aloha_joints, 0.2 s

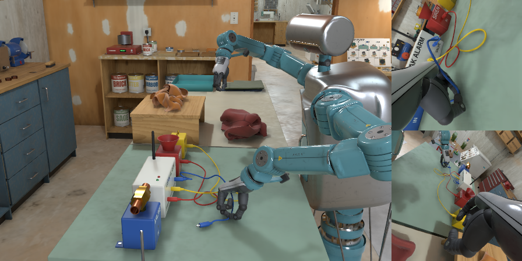R joints 121 62 -86 102 124 -76 -34, 481 -228 222, 0 0 -100, 21 98 0, 12, tips 17 27 106, 18 66 108, 6 43 74. L joints 87 107 -99 143 47 -38 17, 371 373 0, 13 22 -97, -85 53 0, 0, tips 17 -38 107, 19 -51 108, 6 -45 63. Torso joints 199. Camera 262 1313 570, 20 -93 -32, -98 -21 0
[1.512, 1.869, -1.722, 2.490, 0.821, -0.660, 0.291, 0.00, 0.017, -0.038, 0.107, 0.019, -0.051, 0.108, 0.006, -0.045, 0.063, 2.110, 1.079, -1.502, 1.784, 2.162, -1.333, -0.599, 0.13, 0.017, 0.027, 0.106, 0.018, 0.066, 0.108, 0.006, 0.043, 0.074, 0.199]

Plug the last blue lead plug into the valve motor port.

[1.511, 1.870, -1.721, 2.490, 0.822, -0.660, 0.290, 0.00, 0.017, -0.035, 0.105, 0.018, -0.058, 0.106, 0.006, -0.044, 0.067, 2.110, 1.079, -1.502, 1.784, 2.162, -1.333, -0.599, 0.13, 0.017, 0.027, 0.106, 0.018, 0.066, 0.108, 0.006, 0.043, 0.074, 0.199]
